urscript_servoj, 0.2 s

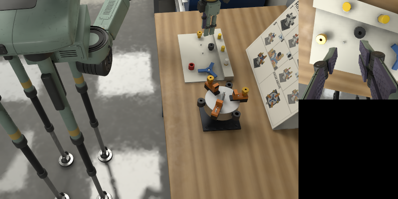R joints -74 103 75 95 -105 -103 140, 686 206 112, 0 0 -100, 26 -97 0, 37. Torso joints 605. Base. Camera 409 -854 1009, 1 61 -79, 100 -6 -4
servoj([-1.2843, 1.8020, 1.3059, 1.6614, -1.8369, -1.8054, 2.4391])
rq_move(175)
set_torso([0.605])
set_base([0.000, 0.000, 0.0000])

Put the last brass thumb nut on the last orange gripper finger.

servoj([-1.3484, 1.7691, 1.3377, 1.6301, -1.7845, -1.7907, 2.4554])
